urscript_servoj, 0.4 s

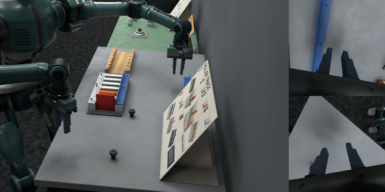R joints 84 34 -82 86 -95 95 -39, 520 -168 123, 0 0 -100, -100 0 0, 40. L joints 87 67 -88 75 89 -89 -42, 487 486 113, 0 0 -100, -76 -64 0, 22. Torso joints 408. Base. Camera 1438 -787 858, -58 65 -49, 72 69 5
servoj([1.4675, 0.6019, -1.4236, 1.5033, -1.6631, 1.6501, -0.6820]) # right
rq_move(161) # right
servoj([1.5240, 1.1762, -1.5442, 1.3116, 1.5589, -1.5522, -0.7347]) # left
rq_move(204) # left
set_torso([0.408])
set_base([0.000, 0.000, 0.0000])

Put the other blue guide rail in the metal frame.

servoj([1.4682, 0.5996, -1.4244, 1.5014, -1.6634, 1.6516, -0.6817]) # right
servoj([1.5233, 1.1775, -1.5440, 1.3115, 1.5595, -1.5499, -0.7358]) # left
set_base([0.000, 0.000, -0.0262])
